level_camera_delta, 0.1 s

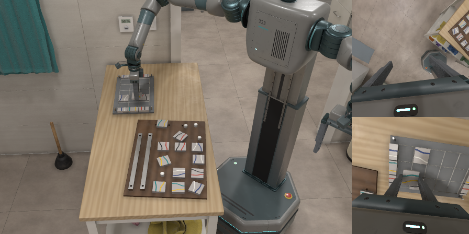R -220 1190 1593, 0 100 0, -3 1 100, 54. L 482 784 724, 0 100 0, -73 0 68, 128. Base. Camera 1262, 0 65 76, 100 0 0

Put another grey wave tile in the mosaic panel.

R482513527500499501492 L500500500500500500500 B500500500
